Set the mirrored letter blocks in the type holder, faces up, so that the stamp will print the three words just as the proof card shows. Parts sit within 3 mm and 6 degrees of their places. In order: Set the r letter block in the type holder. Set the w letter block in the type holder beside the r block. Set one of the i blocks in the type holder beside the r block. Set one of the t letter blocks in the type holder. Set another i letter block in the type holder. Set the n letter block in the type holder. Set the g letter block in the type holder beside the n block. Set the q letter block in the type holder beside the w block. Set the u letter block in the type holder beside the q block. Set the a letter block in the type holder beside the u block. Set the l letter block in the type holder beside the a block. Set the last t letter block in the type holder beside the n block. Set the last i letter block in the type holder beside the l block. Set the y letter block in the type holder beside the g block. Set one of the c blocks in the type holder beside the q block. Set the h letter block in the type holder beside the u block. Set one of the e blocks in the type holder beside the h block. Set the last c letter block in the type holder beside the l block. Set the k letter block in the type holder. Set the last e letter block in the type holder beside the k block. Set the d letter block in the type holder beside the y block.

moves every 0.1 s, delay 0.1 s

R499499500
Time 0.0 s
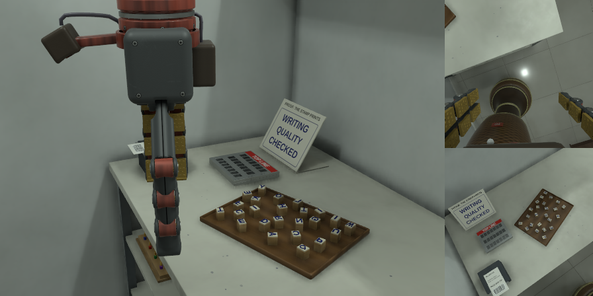C522 R485555347501600500513500401132e396432359

B502502500
B508508500
B516516500
B524524500
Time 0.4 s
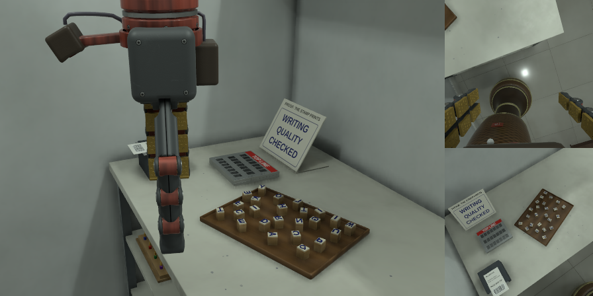C522 R486555349501600500513500401132e397432361

R501499504 B530530500
B535536500
B539539500
B540541500
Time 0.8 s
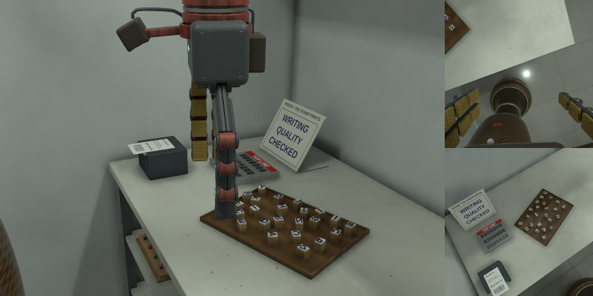C522 R499555365500600500513500401132e408432374

B540541500
B538539500
B535535500
B530529500
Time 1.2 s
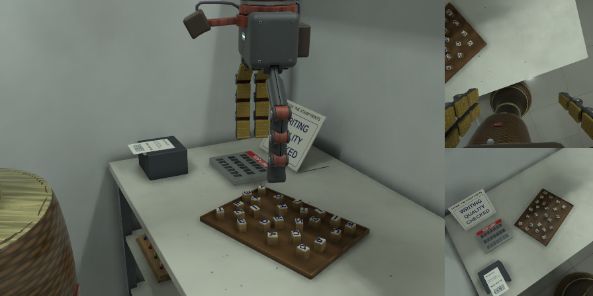C522 R513555384500600500513500401132e422432393

B523523500
B515515500
hold
hold
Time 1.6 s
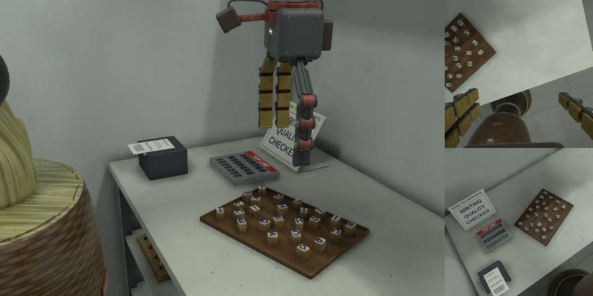C522 R520555393500600500513500401132e430431404

hold
hold
hold
hold
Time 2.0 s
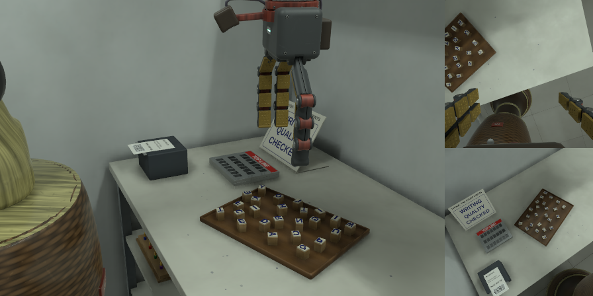C522 R519555392501600500513500401132e430431404

hold
hold
R499498508500500500460
R502497520500500500460
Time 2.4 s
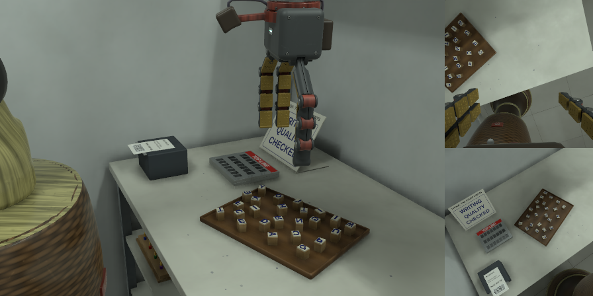C522 R520555393500600500513500401132e431432404

R504496535500499500460
R505496546
R506496552500499500460
R506496554501499500460
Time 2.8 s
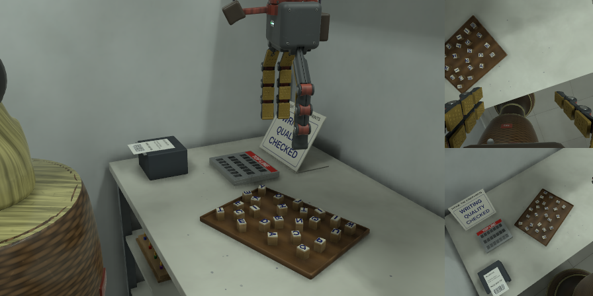C522 R522554409500600499514499401118e431432408

R506499553501499500460
R506504551501499500460
R506510547501499500460
R505515543502499500460
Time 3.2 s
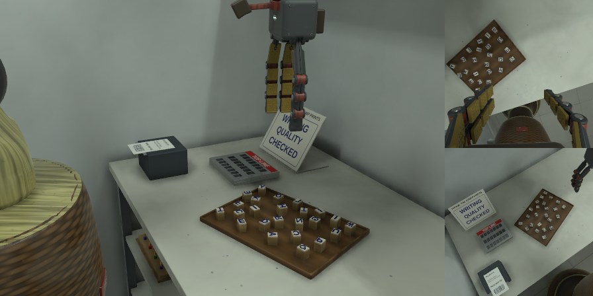C522 R525555431500600498515499401090e435433414

R504519538502499500460
R503523534501499499460
R503527529501499499460
R502528524501499499462
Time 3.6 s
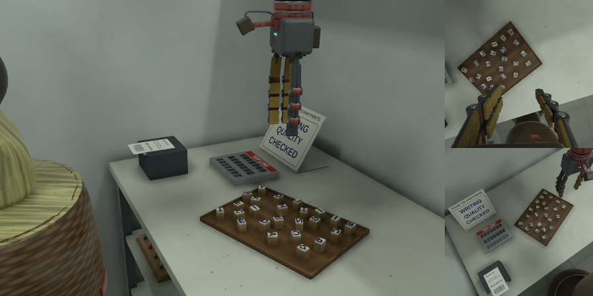C522 R527564447500600499517499401057e443436420

R502530519
R501531516
R501530513
R501529510
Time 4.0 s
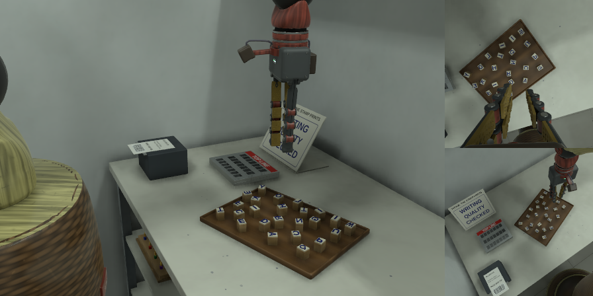C522 R528578456500600499517499401024e451442426

R500529507501500500500
R500529506
R499528505
R499527504
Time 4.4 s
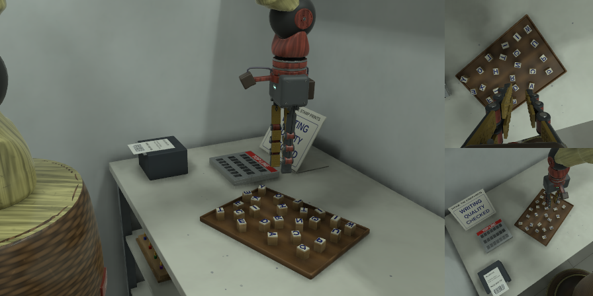C522 R528591460500600499517500401024e458448431

R499526503
R500524502
R499524500
R499523500
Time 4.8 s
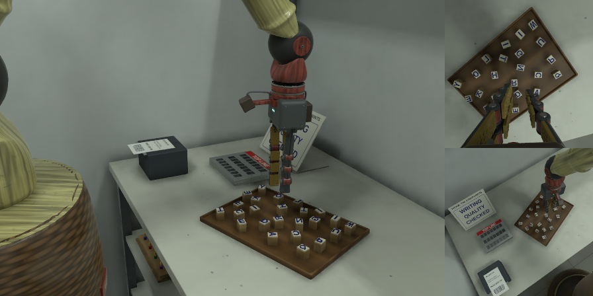C522 R529602461500600500517500401024e464454434

R499522499
R499520499
R499516499
R499511499
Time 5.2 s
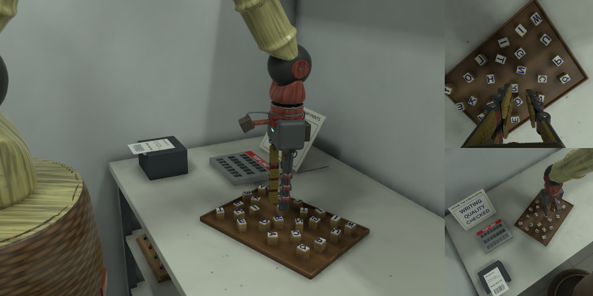C522 R528612461500600500517500401024e469459436

hold
R499500499
hold
hold
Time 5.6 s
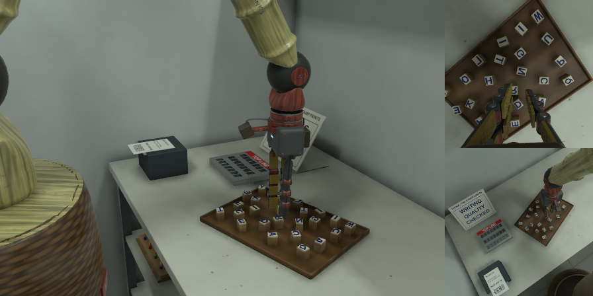C522 R529614462500600500517500401024e471461437

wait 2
R499497499
R499497498
R499497498
hold
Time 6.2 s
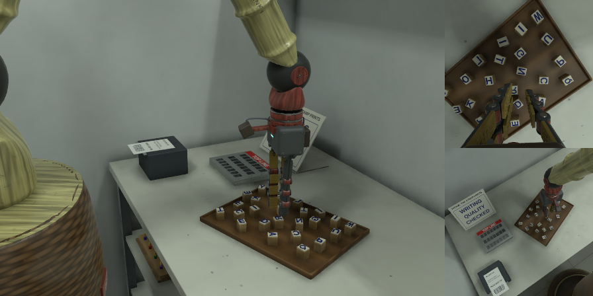C522 R529614461500600500517500401024e470461437

hold
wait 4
R498495503
R497494506
R498501506
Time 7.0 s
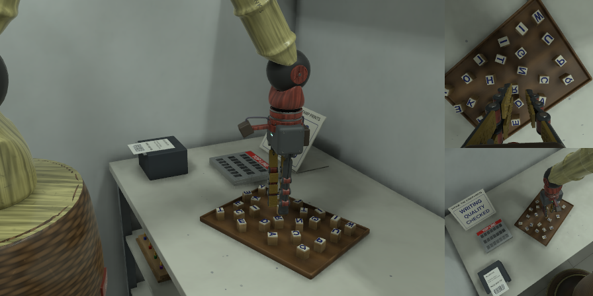C522 R528613462500600500517500401024e470461437

R498510503500499500500
R499512501
R499508500
hold
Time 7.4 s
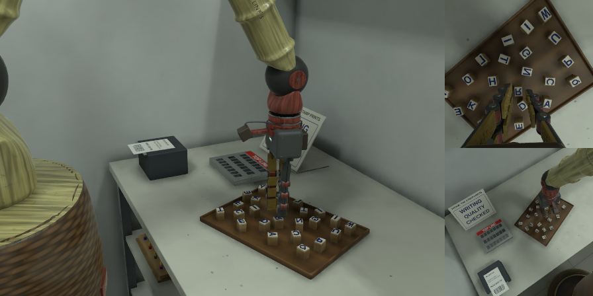C522 R528617464500600500518500402024e471463438

hold
hold
hold
R500503499
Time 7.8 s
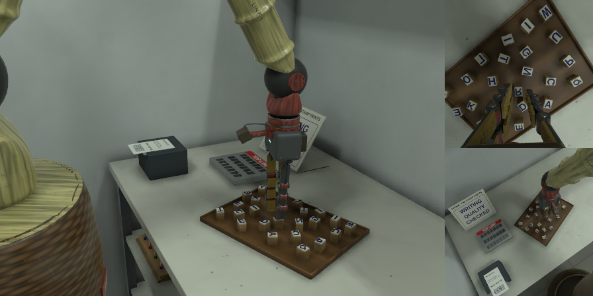C522 R528618464500600500518500402024e472463439

R500507499
R499509499
R499507499501500500485
hold
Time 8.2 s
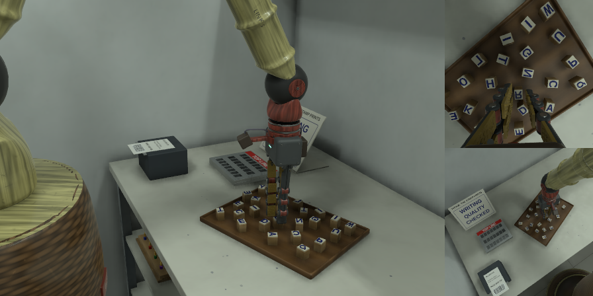C522 R528621464500600500518500402024e473465439

R499500499
hold
R499499499
hold
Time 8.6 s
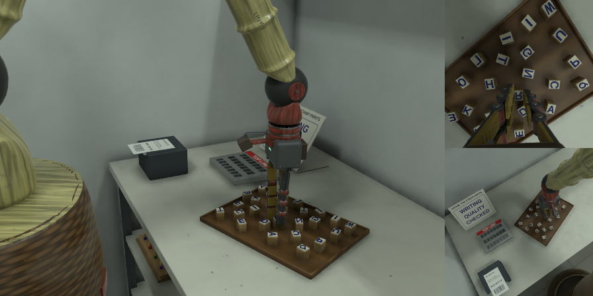C522 R528622464500600500518500402016e474466439

R499497499
R499490499
R499480500500498499504
R499468504500492499500
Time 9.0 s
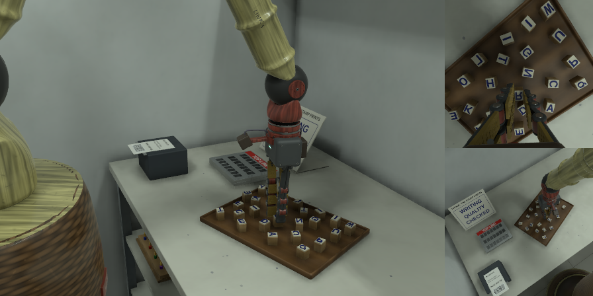C522 R528620464500600500518500402015e473465439

R499461510500485500500
R498466518500474501500
R498476524500465501500
R499486528500461500500
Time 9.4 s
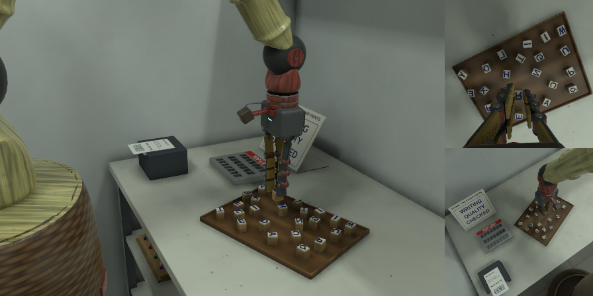C522 R527606470500600500545500411015e466458439

R499492528500460500500
R498495528500460500500
R497497527501460500500
R498498527501460500500
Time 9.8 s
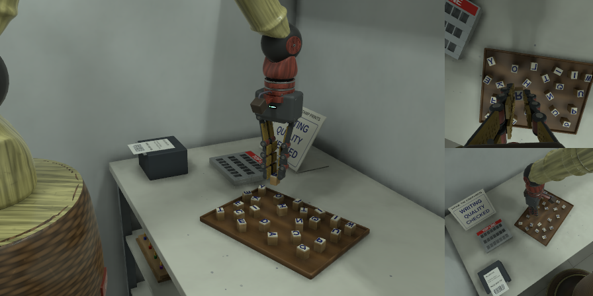C522 R527603482500600500587499451015e465458444

R497498527501460500500
R498498528501460500500
R498498527500459500500
R498498527500459500500
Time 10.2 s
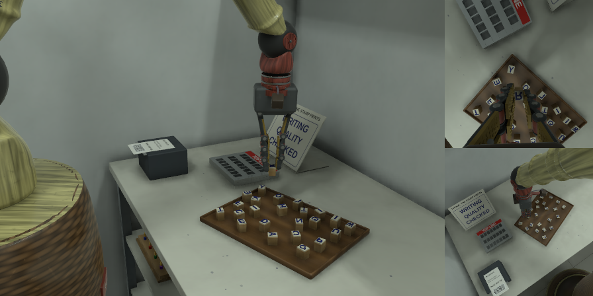C522 R526604494500600500600500508015e464460450

R498498527501460500500
R498499527501460500500
R498498527501460500500
R497498528501460500500
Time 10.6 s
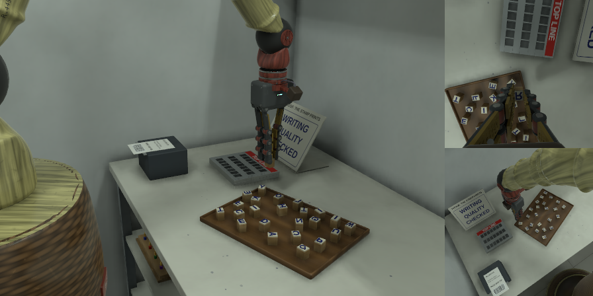C522 R526604506500600499578500562015e464463456

R498498528501460500500
R497499527501460500500
R498499527501460500500
R498501527501460500500
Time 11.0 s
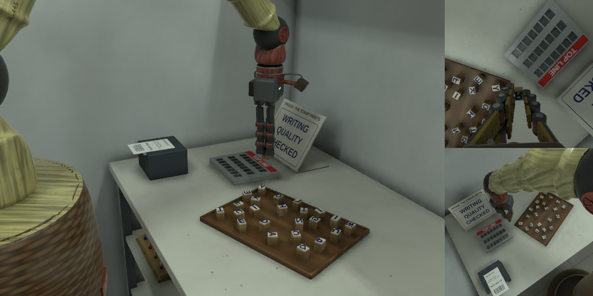C522 R525604518500600500531500595015e464467463

R498503527500460500500
R498507525501463500500
R497510521501468500500
R498514514501478500500
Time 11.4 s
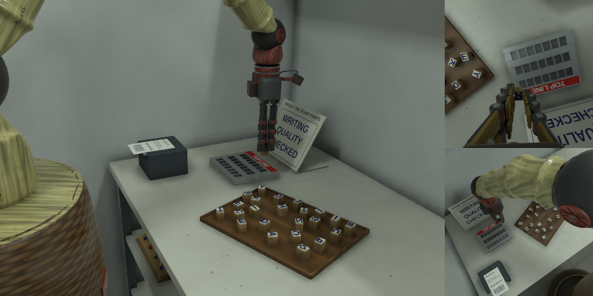C522 R524606530500600500475500597015e465473469

R499516508501487500500
R499514503
R499509500
R499504498500500499500
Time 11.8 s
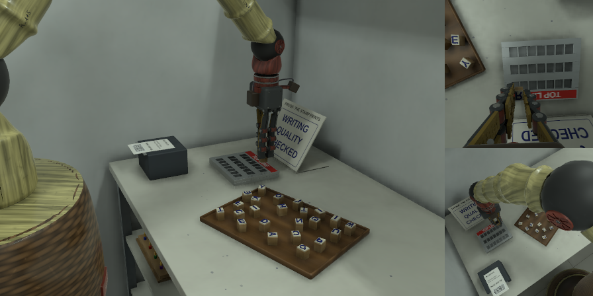C522 R524613533500600500459500591015e466478473

R499500498
hold
hold
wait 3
R497498502500499500500
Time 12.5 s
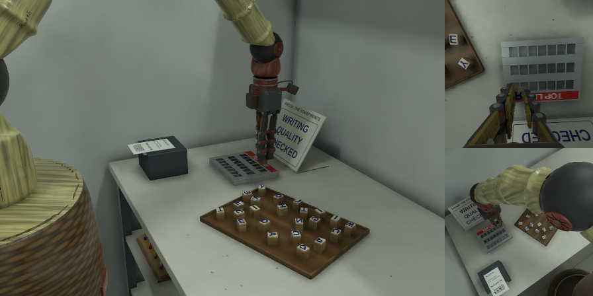C522 R524614533500600500459500591015e466479474

R494498505
R494498506
R495498504
R497497501501499500500
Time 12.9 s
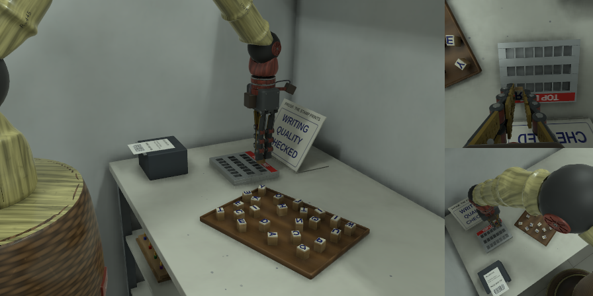C522 R523614535500600500459501591015e466479475

hold
hold
R499499499
hold
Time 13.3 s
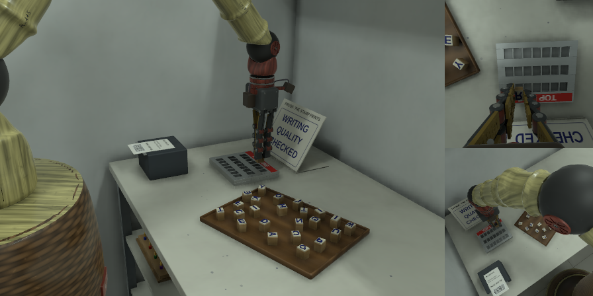C522 R522614536500600500458500591015e465479475

hold
hold
hold
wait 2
R499500499500501500500
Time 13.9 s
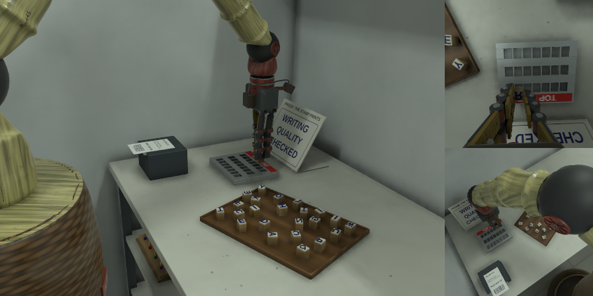C522 R522614536500600500458500591015e465479475

R499503499
R499504499
R499504499500500500500
R499503498
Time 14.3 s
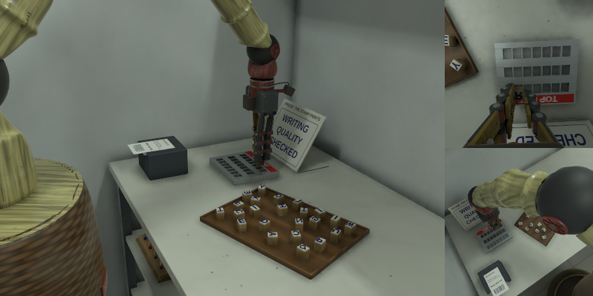C522 R522616536500600500459500591015e466480475

R499503498
R499503499
R499504499
R499504499
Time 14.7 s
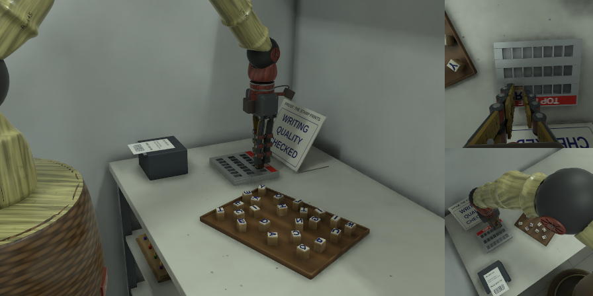C522 R522618536500600500459500591015e466482476

R499503498
R499502499
R499501499
hold
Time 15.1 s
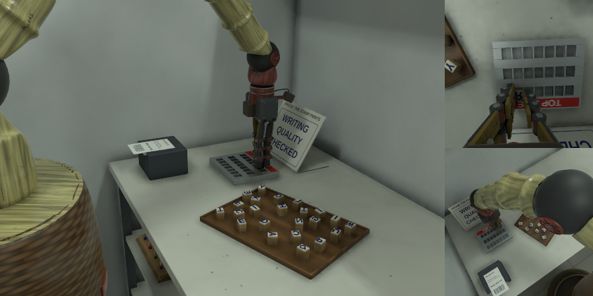C522 R522620536500600500459500591015e467483476

hold
R499499499500500500514
R499499499500500500509
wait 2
R499498499
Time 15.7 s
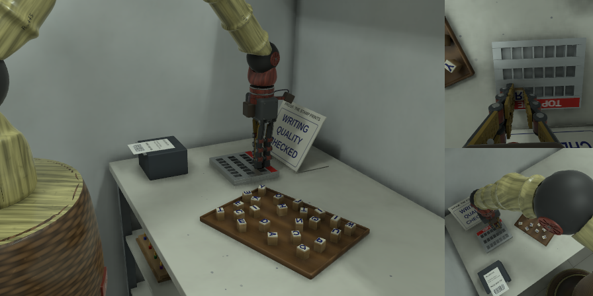C522 R522621536500600500459500591020e467483477

hold
R499493498
R499486498
R501476496500502500503
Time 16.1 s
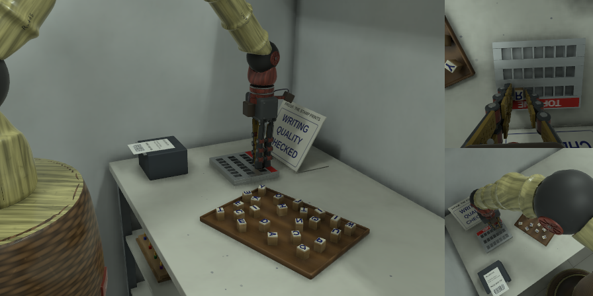C522 R522620536500600500459500591024e467483476

R505467489500505500500
R511465478500509500500
R517472466500514500500
R520482459500517500500
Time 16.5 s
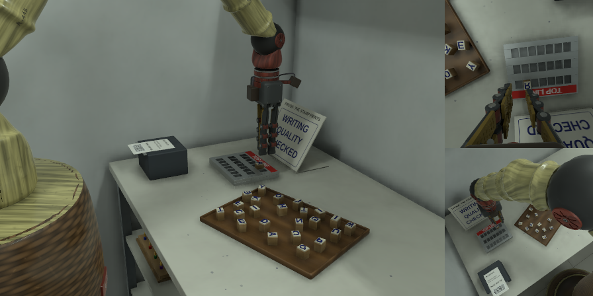C522 R525607530500600500468500595025e465475471

R522490457500518500500
R522494458499518500500
R522497457499519500500
R522497457499519500500
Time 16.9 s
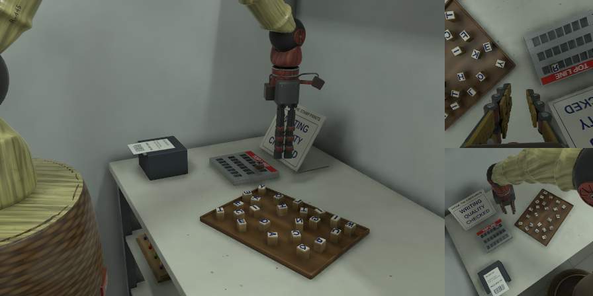C522 R535604512500600500493500600028e469470461

R522497457500518500500
R521498457500518500500
R521499457499518500500
R522498457499519499500
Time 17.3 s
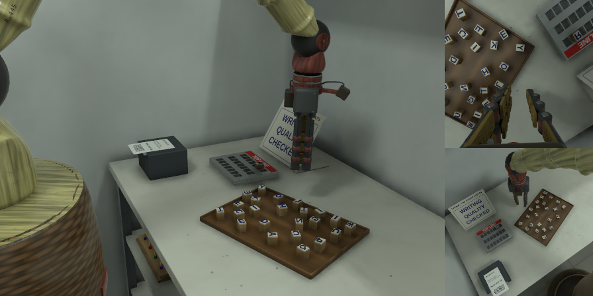C522 R545604494499600501521499598028e474469452

R522498458499519499500
R521499458500518500500
R521501458500518500500
R521504459499517500500
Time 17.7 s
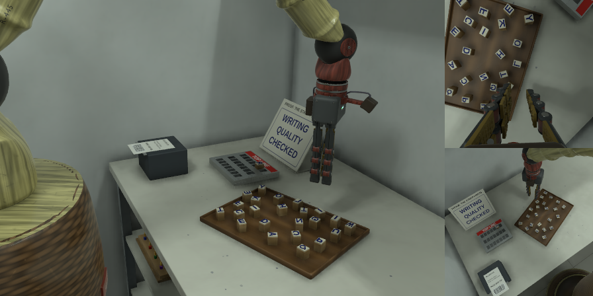C522 R554604477499600501546500589028e479469443

R519507462499516499500
R517510467499514499500
R513514473500512499500
R509517479500509500500
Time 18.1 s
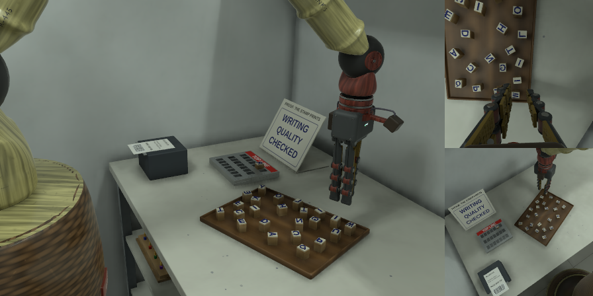C522 R563608462500600500565500576028e484472436

R505519487500505500500
R502517493499502499500
R500513497499501499500
R499507499
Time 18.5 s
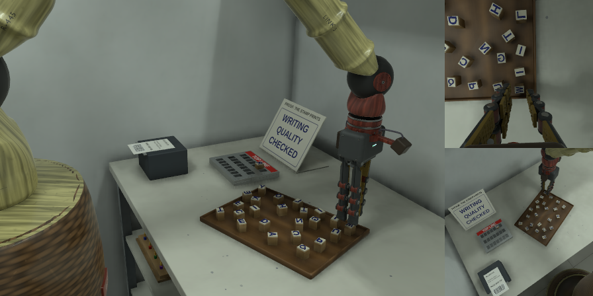C522 R565616457500600500570500571028e489478434

hold
hold
hold
hold
R499503500
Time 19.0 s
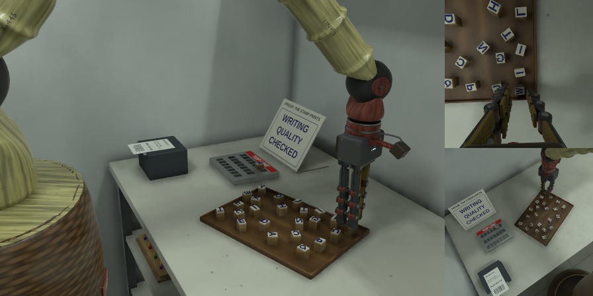C522 R565618457500600500570500571028e489479434

R499507502501499500500
R499509501
R499507500500499500482
R499504499
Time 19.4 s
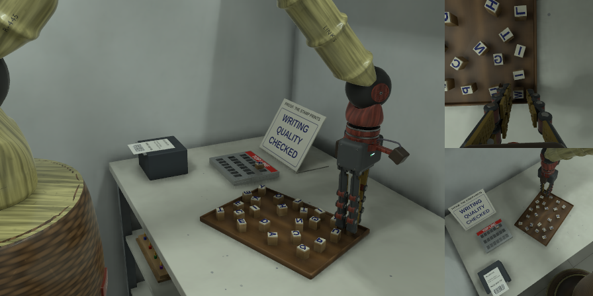C522 R565621458500600500570500572028e490481434

hold
hold
hold
hold
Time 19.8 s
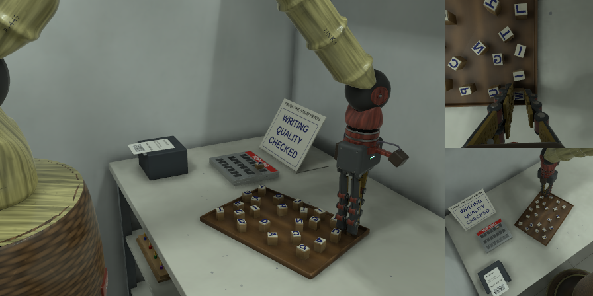C522 R565622458500600500569500572020e491482435

hold
R499498499
R499496499
R499489499
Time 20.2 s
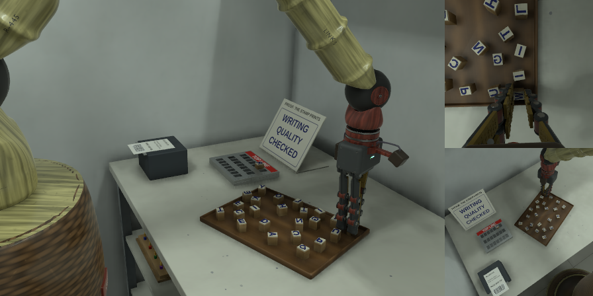C522 R565622458500600500569500572019e491482435

R499479500500502500500
R496466505500509500500
R492460511500517500500
R487465520500528500500
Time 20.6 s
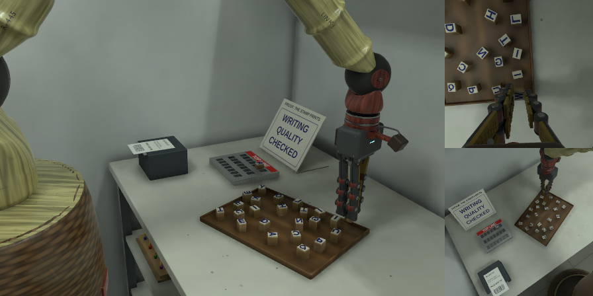C522 R564612459500600500575500566019e488477434

R484476526500537500500
R483486530500541501500
R483491530500542501500
R483494529500542500500
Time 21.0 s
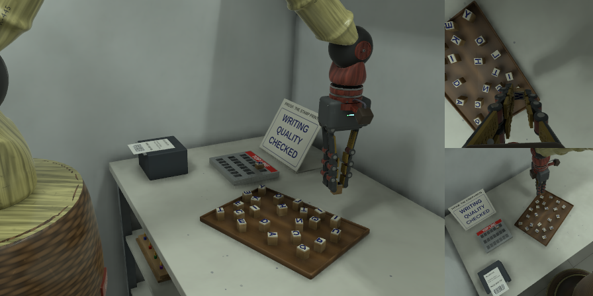C522 R558604471500600500598500518019e481470439

R482495529500542500500
R482497529500542500500
R482498529500542500500
R482499529500542500500
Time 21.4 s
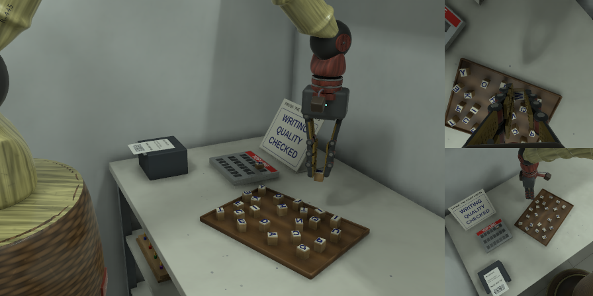C522 R551603484500600499591500458019e477468445

R482498529500542500500
R483498529500542499500
R483498529500542499500
R482498529500542500500
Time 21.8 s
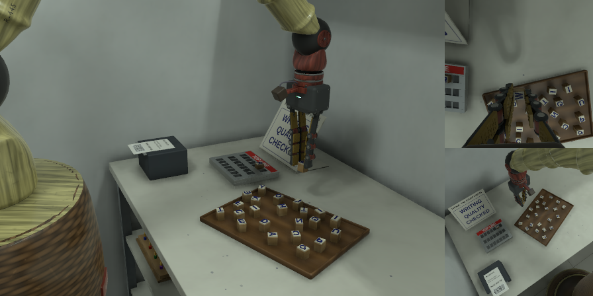C522 R544603497501600499550499414019e474468452

R482498529500542500500
R483498529499542500500
R483498530499542500500
R483499530499542500500
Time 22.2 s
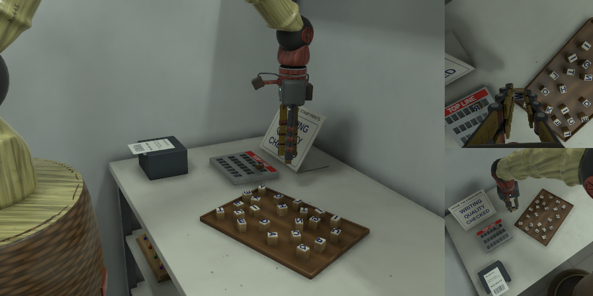C522 R536603509500600497491497400019e470470459

R483500529499542500500
R483502529500542500500
R483504528500541500500
R485507525500538500500
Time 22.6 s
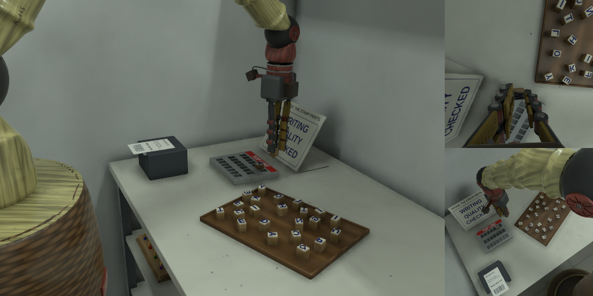C522 R530604522498600497436496424019e468473466

R487511522500533501500
R490515516500523501500
R494517509500514500500
R497515502
